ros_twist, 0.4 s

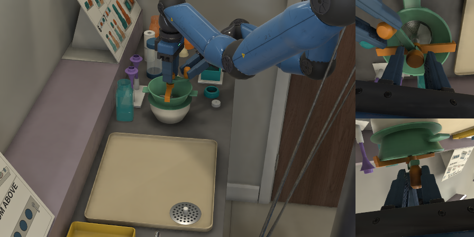R 421 -251 146, 63 70 -35, -74 67 0, 24. L 468 -211 152, 0 0 -100, 20 98 0, 35. Base. Camera 225 1248 1034, 12 -81 -58, -99 -16 3

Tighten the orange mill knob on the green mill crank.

right_twist: {linear: {x: 0.000, y: 0.000, z: 0.000}, angular: {x: 0.00, y: 0.00, z: 0.00}}
right_gripper: {position: 0.024}
left_twist: {linear: {x: -0.001, y: 0.002, z: -0.001}, angular: {x: 0.02, y: 0.01, z: 0.00}}
left_gripper: {position: 0.031}
cmd_vel: {linear: {x: 0.000, y: 0.000}, angular: {z: 0.000}}
